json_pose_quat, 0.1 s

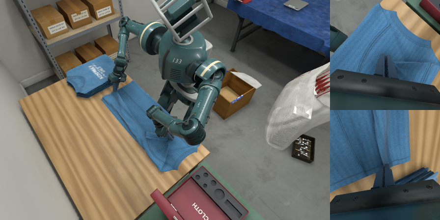R 313 -322 837, 39 0 -92, 92 -1 39, 2. L 273 204 844, -21 45 -87, 90 45 1, 4. Base. Camera 683 623 1871, -39 -46 -80, -76 65 0
{"right": {"position": [0.313, -0.322, 0.837], "rotation": [0.141, 0.696, 0.689, 0.142], "gripper": 0.002}, "left": {"position": [0.273, 0.204, 0.844], "rotation": [0.214, -0.508, -0.823, -0.140], "gripper": 0.004}, "base": [0.000, 0.000, 0.000]}

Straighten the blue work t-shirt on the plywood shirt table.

{"right": {"position": [0.304, -0.321, 0.833], "rotation": [0.149, 0.694, 0.688, 0.150], "gripper": 0.000}, "left": {"position": [0.264, 0.204, 0.837], "rotation": [0.217, -0.497, -0.829, -0.135], "gripper": 0.006}}
